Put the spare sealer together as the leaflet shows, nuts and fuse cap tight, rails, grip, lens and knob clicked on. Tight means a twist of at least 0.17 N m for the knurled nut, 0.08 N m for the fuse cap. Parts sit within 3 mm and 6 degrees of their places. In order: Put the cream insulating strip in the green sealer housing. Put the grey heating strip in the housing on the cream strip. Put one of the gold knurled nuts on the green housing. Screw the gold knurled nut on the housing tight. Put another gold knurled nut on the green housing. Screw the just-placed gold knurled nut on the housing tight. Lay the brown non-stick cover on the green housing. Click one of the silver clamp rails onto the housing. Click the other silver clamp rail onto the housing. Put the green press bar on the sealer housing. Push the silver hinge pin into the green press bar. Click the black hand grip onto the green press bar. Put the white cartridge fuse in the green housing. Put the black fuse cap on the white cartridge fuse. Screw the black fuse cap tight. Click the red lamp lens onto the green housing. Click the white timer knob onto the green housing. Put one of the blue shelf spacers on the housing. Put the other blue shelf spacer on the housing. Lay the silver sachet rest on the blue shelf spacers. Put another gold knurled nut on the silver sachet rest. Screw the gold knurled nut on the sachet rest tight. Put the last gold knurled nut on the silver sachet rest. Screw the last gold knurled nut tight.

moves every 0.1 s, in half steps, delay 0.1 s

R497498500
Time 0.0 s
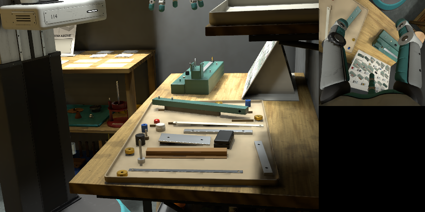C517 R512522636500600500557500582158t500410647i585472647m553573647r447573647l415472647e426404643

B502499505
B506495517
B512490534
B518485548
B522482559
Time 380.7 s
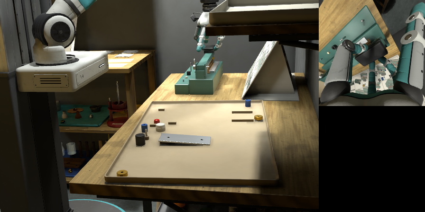C517 R549572716500600500597500476037t500471646i604466637m514521645r486521646l395466636e467482661

Rm491483491l506502504
R499496498l506502504
Ri501500499l503501502
Rm491482490r510482490l503501502
hold
hold
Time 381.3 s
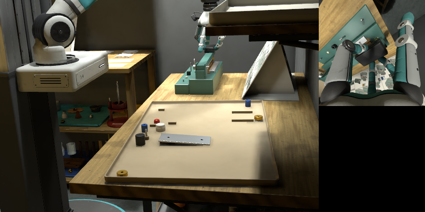C517 R550572716500600500597500476037t500471646i595469643m514521646r485521646l403469642e467483661

R497500499
R497502499m492482490
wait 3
Rt500512495i502499498m496490496r505490496
Rt500501500i501500500m499500500r500499500
Rt500499500m500501500r500501500
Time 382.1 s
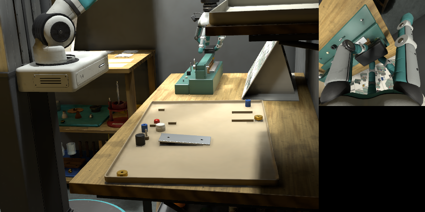C517 R549572716500600500597500476038t500471646i594470644m514521646r485521646l404469642e467483661

Rm500501500r500501500
Rt500500499m501500499r500500499
Rt500499499m501501499r499501499l499500499
Rt500497500i503499498m504503500r497504500l497499498
Rt500496500m504504500r496504500
Rt500498500i505498497l495498497
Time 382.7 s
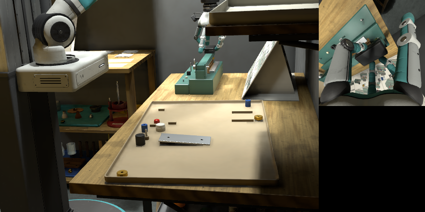C517 R550572716500600500597500476046t500467646i596469642m516524646r483525646l402469641e467483661

Ri510497493m502502500l491497493
Rt500501500i511496491l492497493
Ri508497493l495498496
Ri504498496
Rt500500501i504499497l495498496
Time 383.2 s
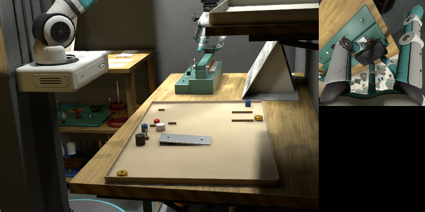C517 R549572716500600500597500476051t500466646i605466636m519527646r481527646l396466637e467483661

Rm501501501
R497488499l496499496
R497474499i504499497l496499496
R497462499i504498496
R497460497i504498496l494498494
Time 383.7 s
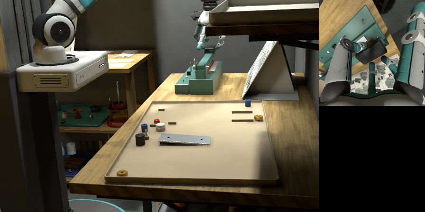C517 R549570716500600500597500476052t500466647i608465633m520528647r481527646l392465634e467482661

R499470498
R499486498
Ri501500499l496499496
hold
hold
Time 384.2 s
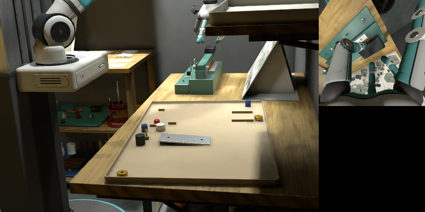C517 R550565716500600500597500476052t500466647i612463630m520528647r481527646l390464632e466481660

R490478480498500494500t500504500m498496500r501498501l497499497
R482462458496500491500t500508500m496493500r503495501
R470472424t500511500m494491500r505492501
R461496395m493491500r507491500
R456508380t500506499m496495499r504495499
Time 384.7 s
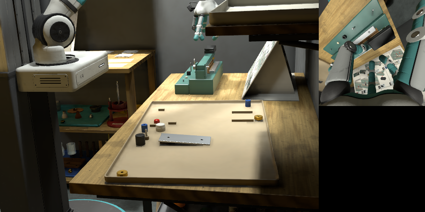C517 R544560701504600499597495476034t500476647i613463629m515520647r485521647l390465632e457468651

R454512376t500502499m498498499
R454514376t500507497i498500502m497495497r503495497l498499498
R455514378t500501500i501500500m499499500r501499500l497499497
R455514378t500502499i499500500m498498499r501498499
R455514378501502502500t500507497i498501502m495494497r504494497l499500499
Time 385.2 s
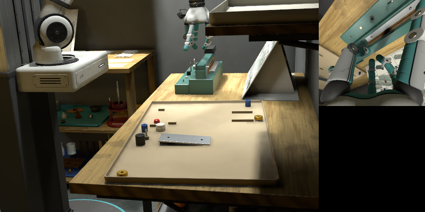C517 R533564671504600499597496476023t500481645i613463629m512516646r488516646l390464632e447457638

R455514378t500499501i501500499m500500501r500500501l497499497
R456514375499500503500t500501500i502499498m499499500r501499500
R456514375t500504498i500500499m497496498r503496498l499500499
R457514377t500498501i503499497m502502501r499502501l496499496
R455514378
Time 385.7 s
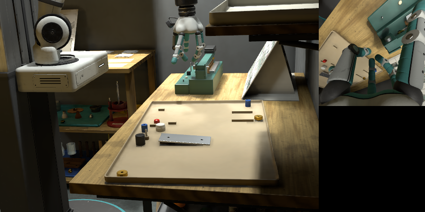C517 R520569634503600500597497475014t500485644i608465633m508512644r491512644l392465633e433450624

R455514378i504499496l496498496
R456514375499500503500i504499496
R456514375t500499501
R457514377i502499498l496499496
R457514377498502501500
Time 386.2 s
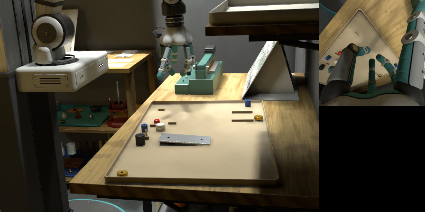C517 R507574601502600501597498475024t500480647i610464632m512516646r488516646l390464632e427449617

R456514375
R458514375i504499496l497499498
R458514375497500503500
R458514375l497499497
R458516375i503499498l498499498
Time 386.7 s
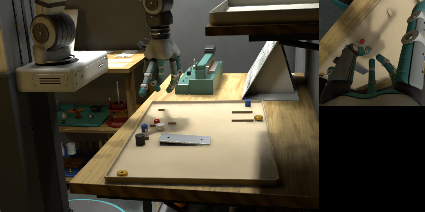C517 R495578567501600501597499475024t500480647i610465632m512516646r488516646l388464630e428450608

R456516375
R459518378i503499497
R462522386
R472530416499500503500
R483534451
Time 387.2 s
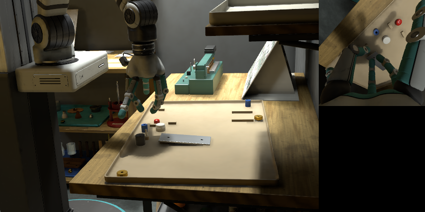C517 R485583539501600501597499475024t500480647i613464629m512516646r488516646l387463629e431453597

R494522479
R498506494
hold
hold
hold
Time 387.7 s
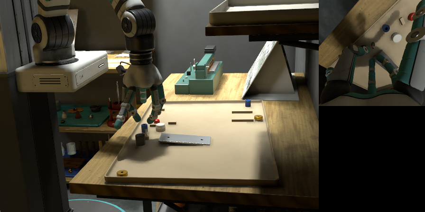C517 R483587535500600500597500475024t500480647i613463629m512516646r488516646l387463629e434456591

hold
R501500502
hold
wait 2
R497512508
R496526512
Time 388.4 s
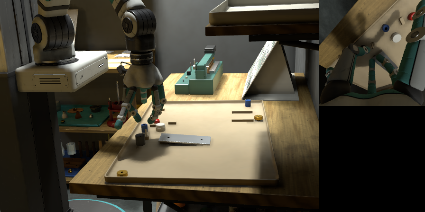C517 R484589536500600500597500475024t500480647i613463629m512516646r488516646l387463629e434456591

R497528508
R497524503
R498522501
R498518501
R498510501
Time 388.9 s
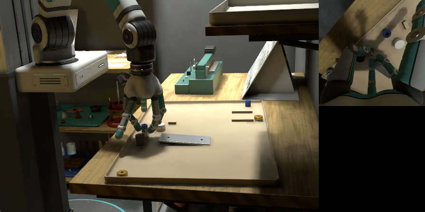C517 R483596537500600500597500475024t500480647i613463629m512516646r488516646l387463629e437458588

hold
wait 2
Rt500504500m498498500r502497500
Rt500505500m497496500r502496500
Rt500506500r503496500
Rt500506500m497496500r503496500
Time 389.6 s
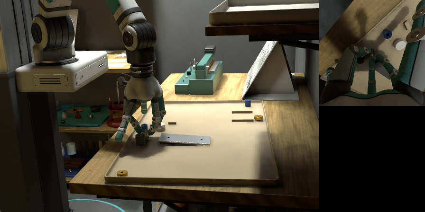C517 R483596537500600500597500475018t500484647i613463629m510514647r490514647l387463629e437459588

Rt500505500m497496500r503496500
Rt500506500m497496500r503496500
Rt500506500m497496500r503496500
Rt500506500m497495500r503496500
Rm496495501r504495500
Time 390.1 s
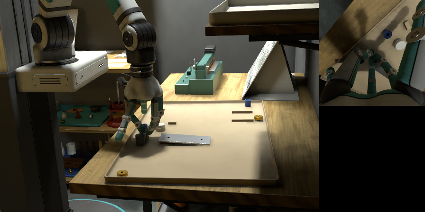C517 R483596537500600500597500475005t500492647i613463629m507509647r493509647l387463629e437459588

Rt500505497i499500500m497496497r503496497l501501501
Rt500512491i495501504m493491492r507491492l504501504
Rt500519486i494502505m490487487r510487488l506502505
Rt500520485i494502505m489486487r511486488l506502505
Rt500518488i494502505m489487489l506502505
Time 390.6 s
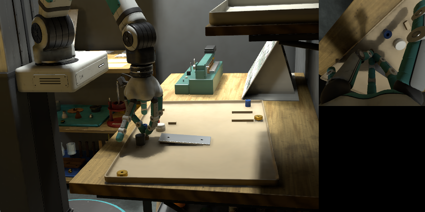C517 R483596537500600500597500475001t500494646i609464632m506507647r494508647l390464631e437459588

Ri494502505l506502505
Ri494502504l506502505
Ri494502504l506502504
R500490500i494502504l506502504
R500478500i493502504l505502503
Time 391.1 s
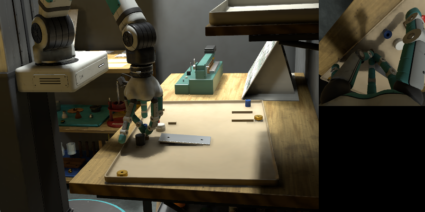C517 R483596537500600500597500475001t500494646i600467639m506507646r494508647l398467639e437459588

R498466501i493502504l506502503
R498456501i493502504l505502503
R498462501i494502503l505502503
Rl505502502
R498496501
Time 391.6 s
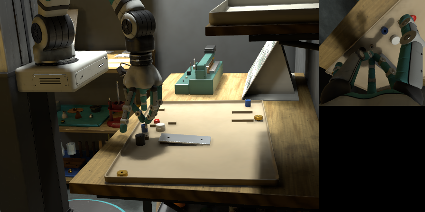C517 R483587537500600500597500475001t500494646i590470644m506507646r494508647l407470644e434456592

hold
hold
R506496528
R514494559
R521490593
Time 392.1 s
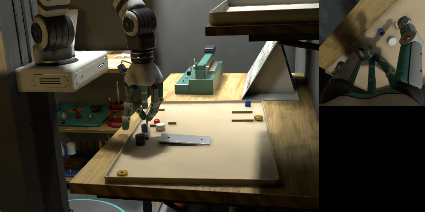C517 R485587543500600500597500475001t500494646i589471645m506507646r494508647l411471645e433454596

R525490615499500498500
R527490625
R529488624
R529488624
R529490626
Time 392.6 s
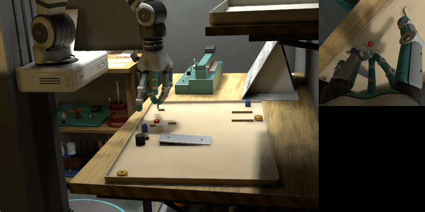C517 R493584576500600499597499475001t500494646i589471645m506507646r494508647l410471645e429450610

R529490626501500497500m488488489r512485488
R529488626
R528488627
R529488626
R531488625
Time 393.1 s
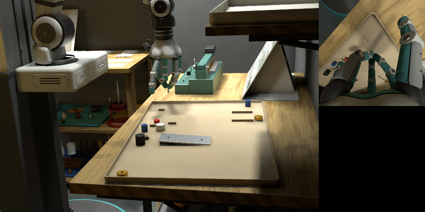C517 R501582607501600498597498475001t500494646i589471645m505507646r494508647l410471645e427449618

R531490625
R529490624504498499500
R529488624
R531488625
R531488625501500497500
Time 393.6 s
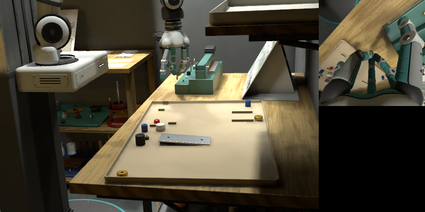C517 R510579641502600498597498475001t500494646i589471645m505507646r494508647l410471645e432450626

R531488625
R529488626
R529490626
R530492621
R525504604t499516489r513486487
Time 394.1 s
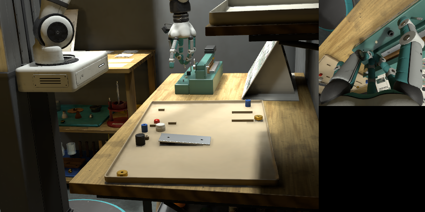C517 R520577679503600498597497475001t500494646i589471645m505507646r493508647l410471645e443456640

R518518581
R510526543
R502524512
R499514498
hold
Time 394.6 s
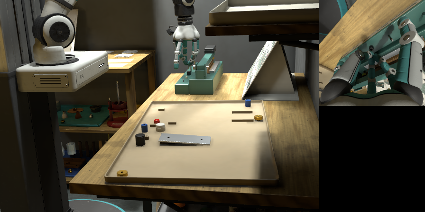C517 R523582690503600498597497475001t500494646i589471645m505507646r494508646l410471645e449461647

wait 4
R497496497
hold
hold
hold
R497504499
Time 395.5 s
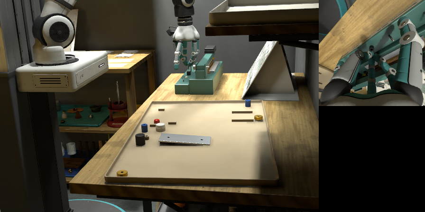C517 R523582690503600499597497475001t500494646i589471645m505507646r494508646l410471645e449461647

R497510499
R497512499
R497510499
hold
hold
